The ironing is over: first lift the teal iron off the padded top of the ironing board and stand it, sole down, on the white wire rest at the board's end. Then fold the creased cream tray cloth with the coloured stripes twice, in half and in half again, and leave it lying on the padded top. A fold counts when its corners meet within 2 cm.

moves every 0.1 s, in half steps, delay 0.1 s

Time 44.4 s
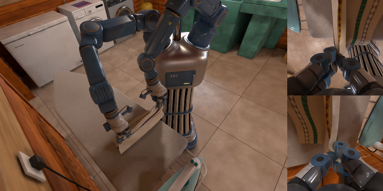C547 R464645328518594470567466434000t500498615i521503617m479501616e435575417 L507645371524594476433534566000t500507617i518496618m483495618e541541416

hold
hold
hold
hold
hold
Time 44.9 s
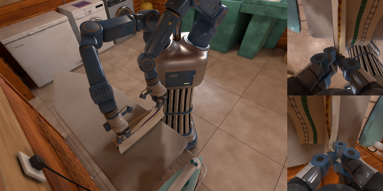C547 R464645328518594470567466434000t500498615i521503617m479501616e435575417 L507645371524594476433534566000t500507617i518496618m483495618e541541416

hold
hold
hold
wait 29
R500504497 L506506497
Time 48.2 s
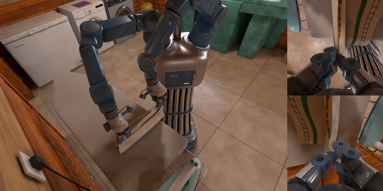C547 R464645328518594470567466434000t500498615i521503617m479501616e435575417 L507645371524594476433534566000t500507617i518496618m483495618e541541416

R504510493e503514494 L510512493
R510520488e507522487 L517522486
R516530482 L523532478
R519538476 L528542474
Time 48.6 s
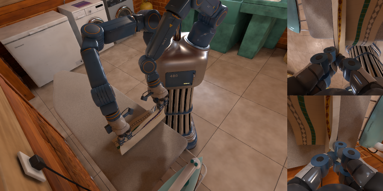C547 R465648326518594470567466434000t500498615i521503617m479501616e436578415 L508648369524594476433534566000t500507617i518496618m483495618e541543414

R522542474 L532546473
R518540478499502499500 L528544477
R510536488 L517538483499502499500
R499528499494500497500 L504530496496502496500
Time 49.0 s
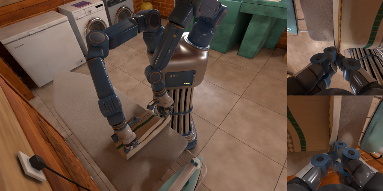C547 R470657321519594470566465434000t500498615i521503617m478501616e441584409 L514658363524594476433534566000t500507617i518496618m483495618e541549410

R484520509493500496500 L493522510494500494500
R471514522494500494500 L478514523493500493500e471516516
R462508530493500493500 L469510532493500493500e465516522
R458506534490500493500 L462510536493500493500
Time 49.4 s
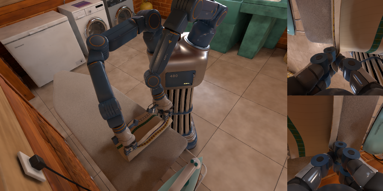C547 R468663323522592467565461435000t500498615i521503617m478501616e438588412 L512663364527592472435539565000t500507617i518496618m483495618e536554411

R457506536492500494500 L461510537495502491500
R459508536494500494500e466516546 L464512537496502493500
R464510532494500494500 L467514534494500494500
R467514529496500496500 L472518532496500496500
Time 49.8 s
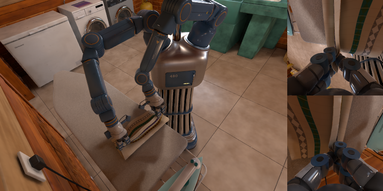C547 R459665330526589462563454437000t500498615i521503617m478501616e430590422 L504665372532589468437546563000t500507617i518496618m483495618e527557418

R470516526496502496500 L475520529499500496500
R475516521 L478518523
R480514516497500500500 L483516519499500499500
R484510512497500500500 L490512515
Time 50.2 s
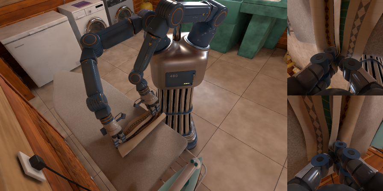C547 R453669336529587460561451438000t500498615i521503617m478501616e426593429 L498669377535587466438549561000t500507617i518496618m483495618e522562422

R488504508499500499500 L494508511499502499500
R494500503
L501502504501500499500
R497498500
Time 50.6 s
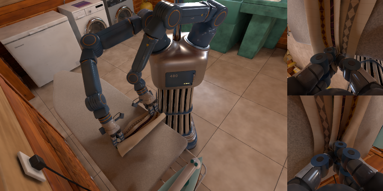C547 R451671338530586459562450439000t500498615i521503617m478501616e425595431 L496670379535586464438550561000t500507617i518496618m483495618e520564424

hold
hold
hold
R497496500
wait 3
R500500500500500500500 L500500500500500500500
hold
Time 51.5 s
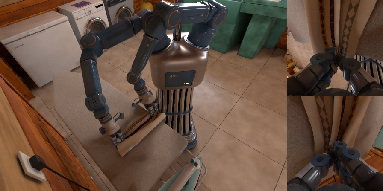C547 R451671338530586459562450439000t500498615i521503617m478501616e425595431 L496670379535587464438550561000t500507617i518496618m483495618e520564424

hold
R499496501
hold
R500500500 L500500500500500500500
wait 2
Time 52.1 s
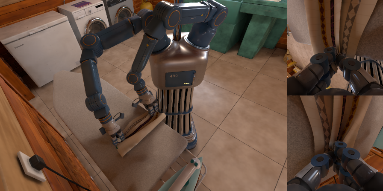C547 R451671338530586459562450439000t500498614i521503617m478501616e425595431 L495670379535587464438550560000t500507617i518496618m483495618e520565424

hold
R497494500 L501500504
R494492500500502503500t500508494i494493496m506495497 L503500506504502502500t500488492i498508495m502510494
R496494501501502504500t500494500i494505500m506507501 L501498504506502503500t500501497i498496499m502498498
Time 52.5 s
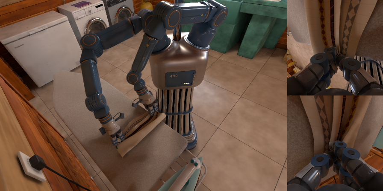C547 R451671338529586459562450439000t500498614i521503617m478501616e425595431 L495671379535587464438550561000t500507617i518496618m483495618e520564424

R497496500504500504500t500482502i494517501m506518502 L503498503506500503500t500514499i498485501m502487500
R497496500506500506500t500480502i494519501m506520502 L503498503507500504500t500514499i497482500m502483499
R497496503507500507500t500478502i494521502m506522502 L500496503507500507500t500520500i496479499m502481499
R498496504508500509500t500487500i498513500m503514500 L499494501507500507500t500511500i498487500m501487500
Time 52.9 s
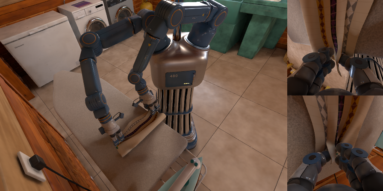C547 R450670338526589462563455437007t500484616i516514617m483514617e426592430 L496670380532589468437545563008t500517616i516486617m484486617e522563422

R500496503507500507500t500499500i499501500m501502500 L497496503507500507500t500501500i499498500m501498500
R499496501506500506500t500498500i500503500m500502500 L497496503507500507500t500501500i500497500m500497500
R497498503506500506500t500494500i500507500m499507500 L497496503506500506500t500506500i500493500m500493500
R497496506506500506500t500489500i500512500m499511500 L496496504504500504500t500511500i500489500m500489500
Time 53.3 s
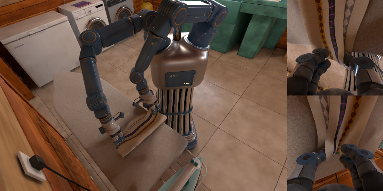C547 R450669338521592466565461435022t500477616i515521618m485521617e427589427 L495669380527593473435538565022t500523616i515478617m485478617e525560420

R497496506504500504500m500510500 L496498504504500504500
R496496504506500503500m500507500 L496496504506500506500
R494496506507500504500 L496494504506500506500
R494490506507500507500 L496490507506500506500m500498500
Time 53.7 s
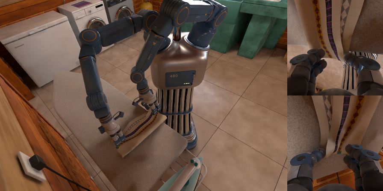C547 R449669339518594470567466433042t500467616i515531618m485531617e428587426 L494669381523594477433533567042t500533616i515469617m485469617e526559418

R497482506508500509500 L496484507510500507500
R498470504511500512500 L497470503514500512500
R499458501515500516500 L500458500515500516500
R504444499517500517500e523458472 L504444499517500517500
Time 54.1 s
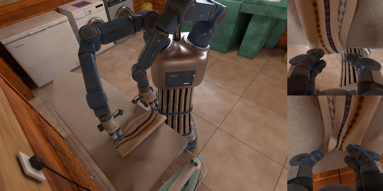C547 R448664340510597478569477431044t500466616i515533618m485532617e429581423 L493664382516598484431522569044t500534616i515468617m485468617e531556415

R509434495518500516500e528460471 L507434493517500517500
R509434492517500515500e530462471 L509434492515500513500
R510440490512500513500e529464475 L509442492514500512500
R507456493510500510500e522478482 L507456493510500510500
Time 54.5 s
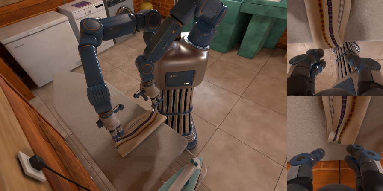C547 R450650339498599490571494429044t500466616i515533618m485532617e435572417 L495650381504600496430506571044t500534616i515468617m485468617e545547409

R504470496506500506500 L504472496506500506500
L503488500
R500496500501500501500 L500494500
hold
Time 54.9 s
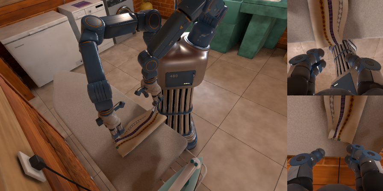C547 R450644338494600493571499429044t500466616i515533618m485532617e438569414 L496644380500600500430500571044t500534616i515468617m485468617e551543407

L500500500
R500500503t500498500i500502500m500502500 Lt500503500i500497500m500497500
R501500507500502497500t500492500i500508500m500508500 L503502500500504503500t500508500i500492500m500492500
R503500511497504494500t500490500i500510500m500510500 L506502497498508504500t500510500i500490500m500490500
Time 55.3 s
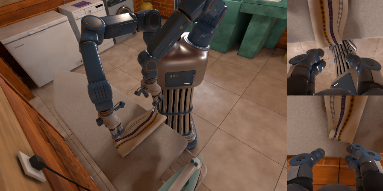C547 R451644338494600494571500429045t500465616i515533618m485533617e439569414 L496645380500600500430500571046t500535616i515467617m485467617e551543407

R504500518497510491500 L511502495496514504500
R503498530497514489500 L514504492493522507500
R505498537495518486500 L520508489491528511500
R509500541493520484500 L522508488491530511500
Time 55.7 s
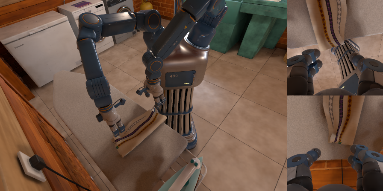C547 R451644343501600492564493424062t500457616i515542618m485542617e435567419 L499646378495600496440500580063t500543616i515459617m485458617e554542406

R509498544495520483500 L523508486491532511500
R507498543495522483500 L523508486490532512500
R507500543493522481500e472494552 L524508488490532512500
R507500543493520481500e472498554 L524508488491532511500
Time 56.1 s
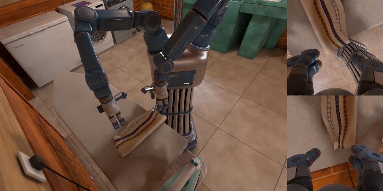C547 R453644353511598486549482415064t500456616i515543618m485542617e429563429 L504648375484598491462502592064t500544616i515458617m485458617e562541404

R507500543495520483500 L523508486490532512500
R507500543496520482500 L522508488490532512500
R507500543495520483500 L523508486491532511500e553516480
R507500543495522483500 L523508486491532511500
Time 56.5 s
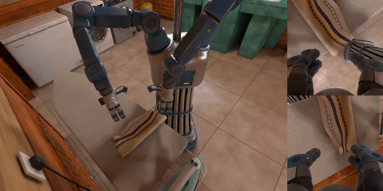C547 R455644362522595479531473409064t500456616i515543618m485542617e424562440 L509650372473596490486507599064t500544616i515458617m485458617e571542401

R509500541493522481500 L523508486490532512500
R510500540493520481500t500497500i500503500m500503500 L522508488490532512500t500503500i500497500m500497500
R516506537493522481500t500492500i500508500m500508500 L517510489490532512500t500508500i500492500m500492500
R522512532491524481500 L510510490490530512500i500492500
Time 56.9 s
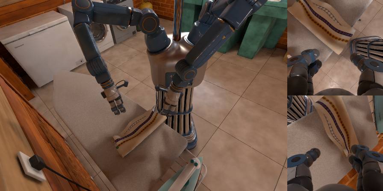C547 R457645371530590470511465407066t500455616i515544618m485543617e421559452 L514652369462592491510514598066t500545616i515457617m485457617e584546397

R530518526489524480500e494504531 L504512493491530511500
R536522521489524480500e495502518 L500512494491528511500
R532518514491518484500e501494501 L497510497491522508500
R525514509493514490500e507484487 L496506498493516507500
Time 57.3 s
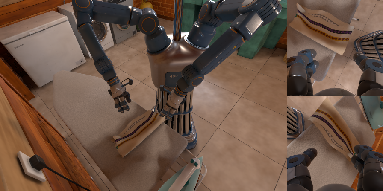C547 R464649377536582457489458410078t500449616i515550618m485550617e420559458 L514654367452588494530523593079t500551616i515450617m485450617e594555393

R525514509495512491500e515472472 L496506498496512507500
R528514512496508490500e540442440 L496506498497512506500
R528514509493512487500e559428414 L497508500494516506500
R528514506490520487500e552456421 L497510497493520507500
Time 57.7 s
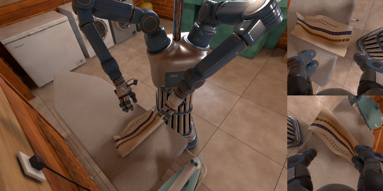C547 R470652379539577450478455413079t500448616i515550618m485550617e425551450 L513656367448585496539528588079t500552616i515450617m485450617e598561391

R532518511489524486500e524498444 L494512497493524510500
R535524517486526483500e501530458 L493512498491526511500
R541528517488526481500e490554466 L493512498488526511500
R545528515486524483500e484566468 L493514498487526512500
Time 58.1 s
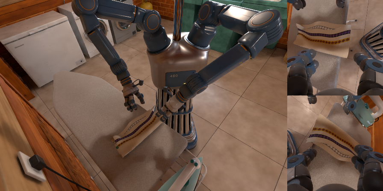C547 R478657381537567436456452424079t500448616i515550618m485550617e431549437 L512658366441581501552537577079t500552616i515450617m485450617e605572390

R546528514485522487500t500502500i500498500m500498500e482582473 L494518500488524514500
R545530513485518493500t500503500i500497500m500497500e484590474 L494522506485520514500t500497500i500503500m500503500
R541530511483512500500t500502500i500498500m500499500e491588470 L494526511484514515500t500498500i500502500m500502500
R535526511484506507500t500504500i500496500m500496500 L497526514485508514500t500495500i500504500m500504500
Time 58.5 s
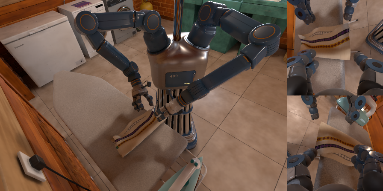C547 R488664384532556424442448437076t500450616i515549618m485549617e428566430 L511663367434575503560551562078t500551616i515451617m485451617e610585390

R529522508487502510500t500500499i501500500m500501500 L498526516487502512500t500499500i500501500m500501500
R521516505490500510500t500499500m500501500 L498520513491500511500
R513510502494500506500i500501500m500501500 L500512508496500507500t500501500i500499500m500499500
R507504502497500503500t500499500 L500504506497500503500t500501500
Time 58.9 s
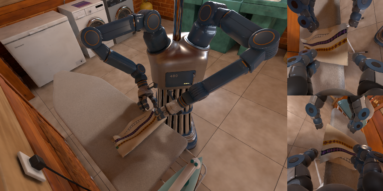C547 R493668386527551418444439443075t500451616i515548618m485548617e428581425 L510668369427568498556561556074t500549616i515452617m485452617e613591391

hold
L500500500
hold
R500498500
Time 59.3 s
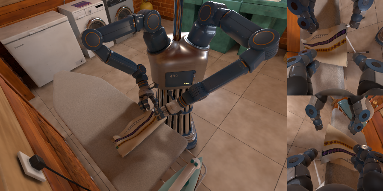C547 R494669386527551418445438444075t500450616i515548618m485548617e429583424 L510668370427568498556562556075t500549616i515452617m485452617e613591391

R499492499500502500500
R496482496
R489468488501502501500
R482462481503502503500
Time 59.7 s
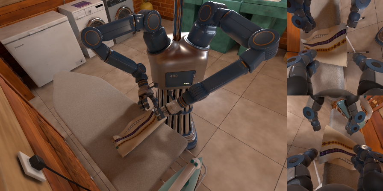C547 R493666385526551418444438444075t500450616i515548618m485548617e429581424 L510669370427568498556562556075t500549616i515452617m485452617e613591391

R471464467503504503500
R456470451504504504500
R442482439504504504500
R434492430503504503500
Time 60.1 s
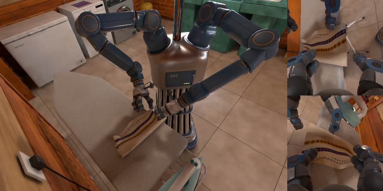C547 R485659376522554419445438444075t500450616i515548618m485548617e431566425 L510668370427568498556562556075t500549616i515452617m485452617e613591391

R427498426504504504500
R426500424504504504500
R427498423504506504500
R427500426504506504500
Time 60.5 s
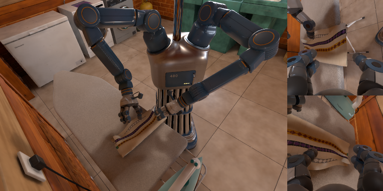C547 R469659359518557420445438444075t500450616i515548618m485548617e432559427 L510668370427568498556562556075t500549616i515452617m485452617e613591391

R428500427504504504500
R433502432503504503500
R439506442503504503500
R445512453
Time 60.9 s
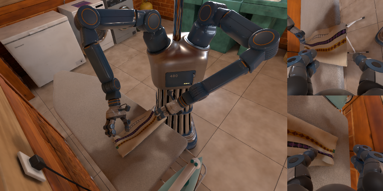C547 R453659343514560421444439444075t500450616i515548618m485548617e432561426 L510668370427568498556562556075t500549616i515452617m485452617e613591391

R454516469
R461516482
R466516491
R472516496
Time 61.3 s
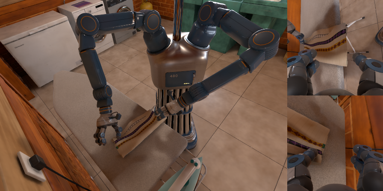C547 R444663336513560421444439444075t500450616i515548618m485548617e429569427 L510668370427568498556562556075t500549616i515452617m485452617e613591391

R477514499
R480510502
R484508504
R489508503
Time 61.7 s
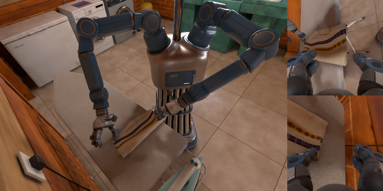C547 R439665336513560421444439444075t500451616i515548618m485548617e426575430 L510668370427568498555562556075t500549616i515452617m485452617e613591391

hold
Rt500498500
R497500503
R498492504500500503500t500497500
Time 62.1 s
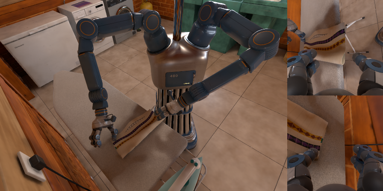C547 R438665336513560421444439444074t500451616i515548618m485548617e425576431 L510668370427568498555562556075t500549616i515452617m485452617e613591391

R501480504
R504466504
R503462506t500500501
R501466504t500501500
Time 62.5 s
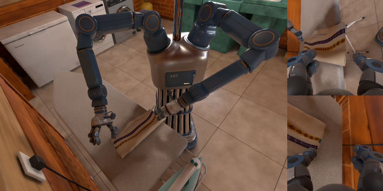C547 R438660337513560421444438444077t500449616i515548618m485548617e426571431 L510668370427568498556562556075t500549616i515452617m485452617e613591391

R501476501
R503484503
hold
hold
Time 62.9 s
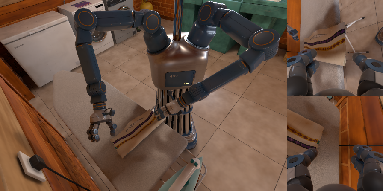C547 R439655337512560421444438444076t500450616i515548618m485548617e426566432 L510669370427568498556562556075t500549616i515452617m485452617e613591391

R500500500
hold
R503500503
R510498510
R522498520
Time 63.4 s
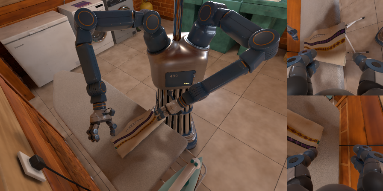C547 R439655338513560421444438444075t500450616i515548618m485548617e426566432 L510669370427568498556562556075t500549616i515452617m485452617e613591391

R540500534499498499500
R555502547497496497500
R569502558496496496500
R579500566496496496500
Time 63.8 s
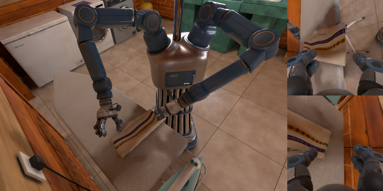C547 R447656345514559421444438444075t500450616i515548618m485548617e428561432 L510669370427568498556562556075t500549616i515452617m485452617e613591391

R582502569496496496500
R582504569496496496500
R582504569496494496500
R582502569497494497500
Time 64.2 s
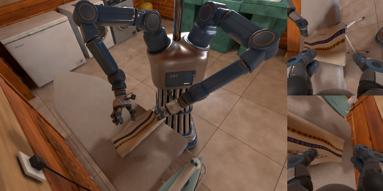C547 R465656360518556419444438445075t500450616i515548618m485548617e430558431 L510668370427568498556562556075t500549616i515452617m485452617e613591391

R577504567497496497500
R573510563494496497500
R568516557494496497500
R559522551494496500500t500504500i500497500m500497500 L500502500t500497500i500503500m500503500
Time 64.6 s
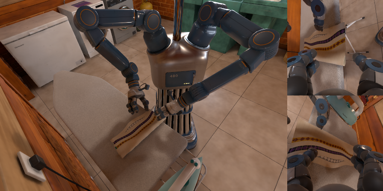C547 R482657375522553418445438445075t500450616i515548618m485548617e429564428 L510668370427568498556562556075t500549616i515452617m485452617e613591391

R547532541493496501500t500505500i500495500m500495500 L501506501497500503500t500495500i500505500m500505500
R535540531491496503500t500505500 L503510503494500506500
R521546519490498507500t500502500i500499500m500499500e496586496 L503516503491500508500t500499500i500501500m500501500
R512548510490500510500t500505500i500496500m500496500 L503522503488500511500t500495500i500504500m500504500
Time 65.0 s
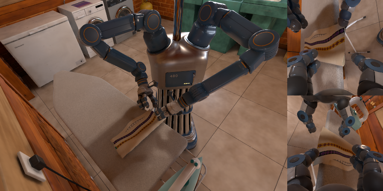C547 R493664384524549416447434447069t500454616i515545618m485545617e428580425 L511670370425566496554564554069t500546616i515455617m485455617e613592392

R506548506490500510500t500505500i500495500m500495500 L501526501487500512500t500495500i500505500m500505500
R499544499488500511500t500505500 L499528499487500512500
R492538494488500511500t500505500i500495500m500495500 L492528494490500512500t500495500i500505500m500505500
R488530490491500508500t500507500i500492500m500492500 L486522488491500511500t500493500i500508500m500508500e520586530
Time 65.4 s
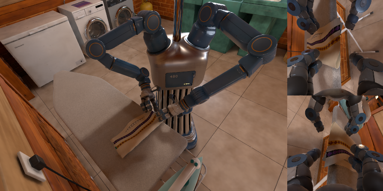C547 R495675385521543412452426453060t500458616i515541618m485541617e429597424 L511676370420559490548574548061t500542616i515459617m485459617e615599393

R486518485496500507500t500512500i500488500m500488500 L486514485493500507500t500488500i500512500m500512500e505564523
R485506487498500504500t500512500i500487500m500488500 L488506487496500504500t500488500i500512500m500512500e495540513
R489498491499500501500t500502500i500498500m500498500 L490500490t500498500i500501500m500501500e496518504
R493494493t500505498i500495498m498494498 L494494494t500494498i500505499m499505499e499498499
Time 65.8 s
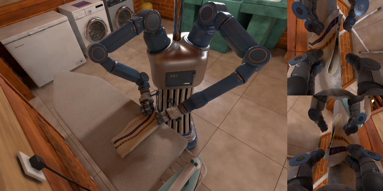C547 R492679383519540410456421456042t500468616i515532618m486534618e430600424 L508679367416553488543579544042t500532616i515468618m485467618e617614398

R497492497t500503500i500496500m498495500 L496490498t500497500i500505500m499505500e497486494
R501488501 L501488501t500496500i500505500m499505500e499480493
R503486503t500499500m499496500 L504486504t500501500i500502500m500502500e502478493
R504486504t500502499i500498499m500498499 L504486504t500495499i500503499m500503499e502478493
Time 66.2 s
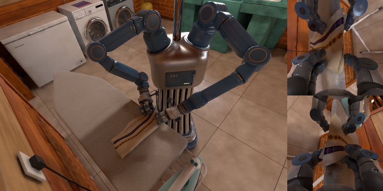C547 R491677382519540410457421456034t500471616i515527618m485529617e430598424 L507677367416553487543579544034t500529616i515472618m485472617e617612397

R503488503t500505498i500496498m500497498 L503488503t500494498i500504499m500504499e499480493
R501490501t500506498i500496498m500497499 L501490501i500504499m500504499e500482494
R503492503t500501501i500498501m500499501 L501494504t500497500i500504500m500504500e499488496
R504496504t500502501i500497501m500494501 L503496503t500498501i500504501m500503501e501492499
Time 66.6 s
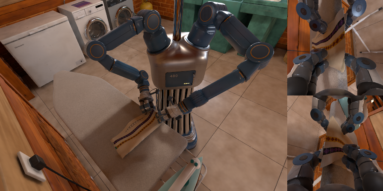C547 R492675382518540410457421456028t500474614i515524616m485526616e430597424 L508675367416553488543579544026t500524615i515476617m485475617e617607396

R504498504i500497501m500492501 L503498503t500498502m500503501e501492499
Rt500503501i500495500m500496500 L501500504t500497501i500504500m500504500e503496500
R501502504t500504501i500495500m500495500 L501500504t500496500i500505500m500505500e504498502
R503502503t500504500i500495500m500495500 L503500503t500495500i500506500m500505500e504498502
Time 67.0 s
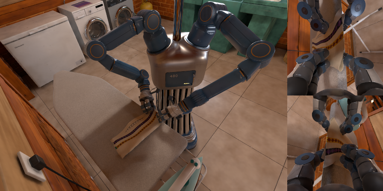C547 R492674383518540410456421456022t500476616i515521618m485521618e430597424 L508674368416553487543579544021t500522616i515479618m485478617e617605395

R503502503t500505500i500495500m500495500 L503502503t500495500i500505500m500505500e503496500
Rt500506500i500494500m500494500 L503502503t500495500i500506500m500505500e503496500
R501500504t500505500i500493502m500493502 L503502503t500495500i500507503m500506500e500498500
R503502503t500505500i500493502m500493502 L503502503t500495500i500507502m500507502e500498500
